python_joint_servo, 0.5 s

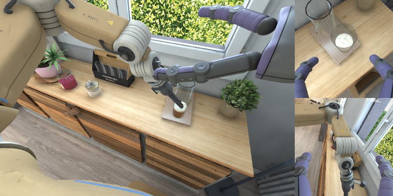R joints 95 25 -44 134 -60 -14 -161, 299 55 513, 27 94 -20, 92 -19 34, 126, tips 0 -74 146, 0 74 147. L joints 115 20 -117 110 -46 -11 -127, 472 86 206, 45 -31 -84, -57 -82 0, 104, tips 0 60 146, 0 -60 146. Torso joints 551. Camera 92 32 591, 63 28 -73, 40 -92 0
right.servo_j([1.650, 0.430, -0.768, 2.340, -1.054, -0.243, -2.811])
right.gripper.move(0.126)
right.move_thumb(0.000, -0.074, 0.146)
right.move_index(0.000, 0.074, 0.147)
left.servo_j([2.015, 0.357, -2.044, 1.912, -0.802, -0.188, -2.209])
left.gripper.move(0.104)
left.move_thumb(0.000, 0.060, 0.146)
left.move_index(0.000, -0.060, 0.146)
torso.move(0.551)

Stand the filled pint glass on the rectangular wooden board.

finish()
